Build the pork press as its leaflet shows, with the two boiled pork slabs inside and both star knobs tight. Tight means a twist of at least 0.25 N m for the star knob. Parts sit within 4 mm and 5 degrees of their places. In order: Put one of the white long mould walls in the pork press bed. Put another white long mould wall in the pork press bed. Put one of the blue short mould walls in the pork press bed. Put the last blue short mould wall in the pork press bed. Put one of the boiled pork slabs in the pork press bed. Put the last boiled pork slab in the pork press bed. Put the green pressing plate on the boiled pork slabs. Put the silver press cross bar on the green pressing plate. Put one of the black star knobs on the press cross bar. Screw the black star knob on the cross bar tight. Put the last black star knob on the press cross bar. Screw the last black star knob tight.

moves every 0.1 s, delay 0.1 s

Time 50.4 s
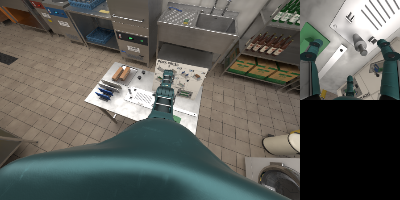C561 R529690356500600500517500598148t500416653i573542653m427542653e518607314

hold
R498500501501498501500
R496501503502495502500
R493501505503491504500
R490501508505488505500
R489500509506485506500
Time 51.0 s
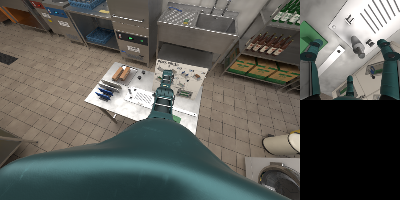C561 R526690358495600504506496600148t500416653i573542653m427542653e517608313

R489500509505484506500
R489499509505484505500
R490498508505484505500
R491498506505484505500
R492496507505484504500
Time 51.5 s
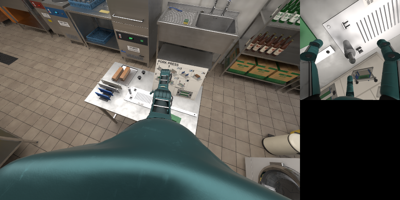C561 R520689363483598510479487597148t500416653i573542653m427542653e514610312

R493496505505483503500
R493496504505483503500
R494496502504483503500
R494494503504483502500
R495493502504483501500
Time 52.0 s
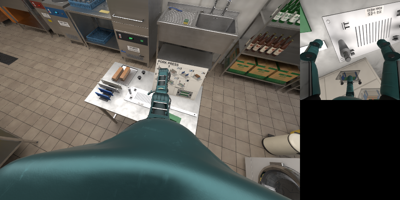C561 R517687365475596511452478585148t500416653i573542653m427542653e512614309

R496493502504483501500
R497493500504483501500
R497492500503483500500
R497491498503483499500
R497490498503483499500
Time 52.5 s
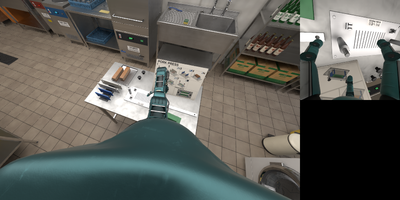C561 R515683365471595509429473565148t500416653i573542653m427542653e510618306

R498489497503483498500
R498489496503483498500
R497488494502482497500
R496488492502482497500
R495487492502483497500
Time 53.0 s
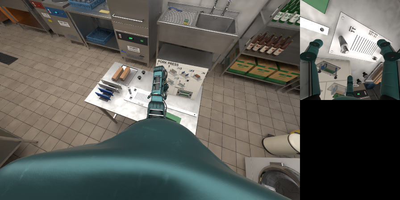C561 R513677362473596504412473538148t500416653i573542653m427542653e507623301

R495488490502483497500
R494488490502483496500
R493489489502483496500
R491489488502483496500
R489489487502483497500
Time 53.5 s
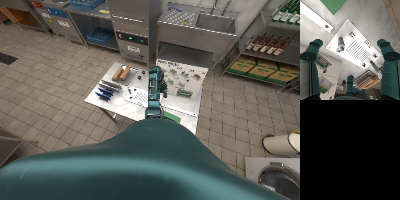C561 R510671357479598501403479509148t500416653i573542653m427542653e503629295

R488489487501483497500
R487490487501483497500
R487491487502483497500
R486492486502482497500
R485493486501483497500
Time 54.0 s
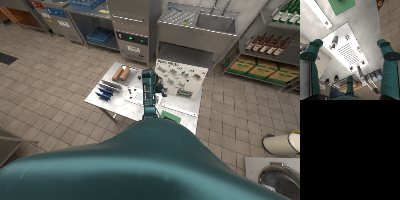C561 R504666350485599498404484478148t500416653i573542653m427542653e499634287

R484493486501483497500
R483494486501483497500
R483494487502482498500
R483495487501482498500
R484496487501483498500
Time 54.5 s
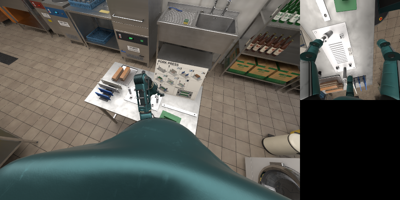C561 R496663343490599497414490449148t500416653i573542653m427542653e496637280

R483496488501483498500
R483497488501483498500
R482497489502483498500
R482497488502482498500
R482497488501482498500
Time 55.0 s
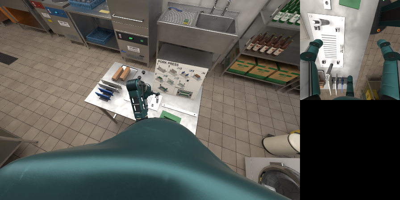C561 R487661337496600498433495426148t500416653i573542653m427542653e493640273

R482498488501482498500
R482499489502483499500
R482500488502483499500
R483500489501485499500
R487499492501488499500
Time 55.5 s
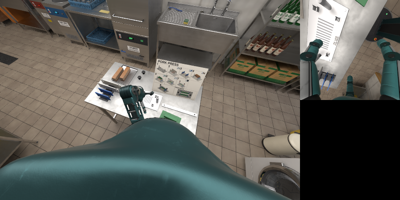C561 R478660331500600499459499409148t500416653i573542653m427542653e492641266

R492499496501493500500
R497500498500497500500
hold
hold
hold
B500500504
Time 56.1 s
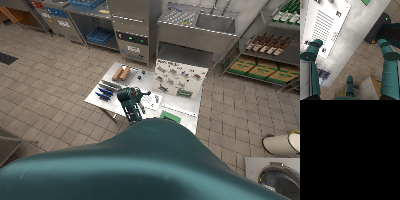C561 R476660330500600500465500406148t500416653i573542653m427542653e492642265

B500500514
B500500529
R499500500 B500500544
R498500500 B500500557
B500500567
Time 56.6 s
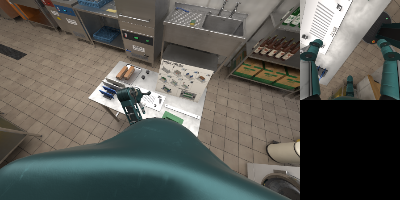C561 R476660330500600500465500406148t500416653i573542653m427542653e491642265

B500500574
B500500578
B500500579
B500500577
B500500572
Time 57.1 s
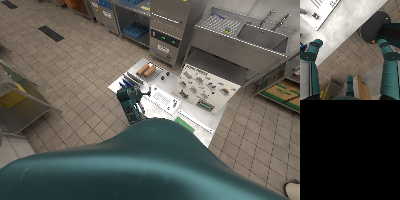C561 R475660330500600500465500407148t500416653i573542653m427542653e491642265

B500500564
B500500553
B500500541
B500500526
hold
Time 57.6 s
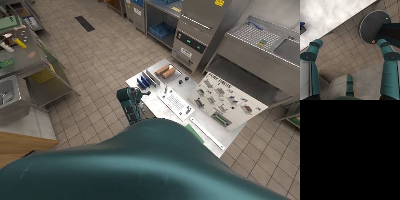C561 R476660330500600500465500406148t500416653i573542653m427542653e492642265

R502500501 B508500502
B523500499
R501500502 B539500500
B551500500
B558500500
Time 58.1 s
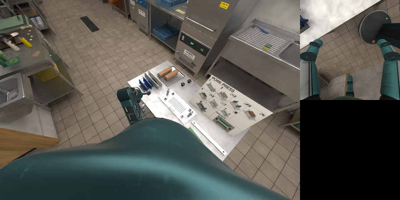C561 R476660331500600501465501406148t500416653i573542653m427542653e493642271

B560500500
B555500500
B545500500
B531500500
B515500500
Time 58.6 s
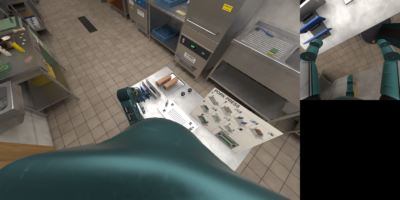C562 R476660329500600499465499406148t500416653i573542653m427542653e492641265

hold
hold
hold
hold
hold
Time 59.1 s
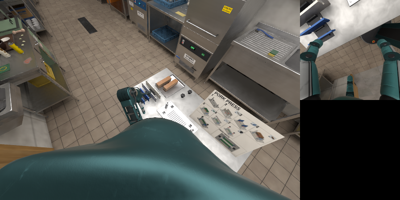C561 R476660330500600500465500406148t500416653i573542653m427542653e492642267

hold
R500505500e500505500
R500511498e500512500
R500518498e500518500
R500518500e500519501
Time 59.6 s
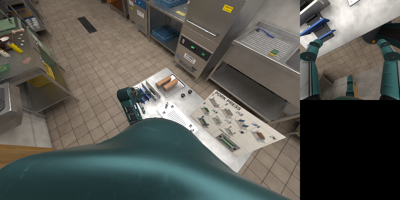C561 R476660330500600500465500406148t500416653i573542653m427542653e492643265

R500513501
hold
hold
hold
hold
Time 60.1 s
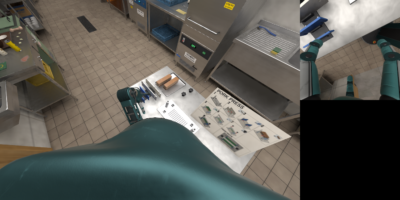C561 R476660330500600500465500406148t500416653i573542653m427542653e492642265

hold
R504501507500502500500t500505500i496498500m504498500
R508501514500504500500t500510500i491495500m509495500
R512501522500506500500t500511500i490494500m510494500
R515501527500507500500t500510500i491495500m509495500
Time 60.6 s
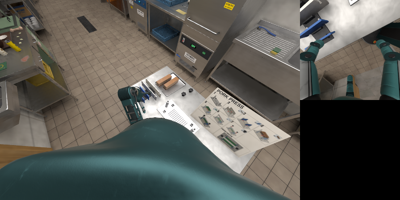C561 R478661333500600500461500408137t500423653i567538653m433538653e492641269

R517501530500508500500t500507500i491495500m509495500
R516500529500509500500t500505500i491495500m509495500
R515500529501509500500t500505500i491495500m509495500
R515500529501509499500t500506500i491495500m509495500
R515500530501509499500t500507500i490494500m510494500
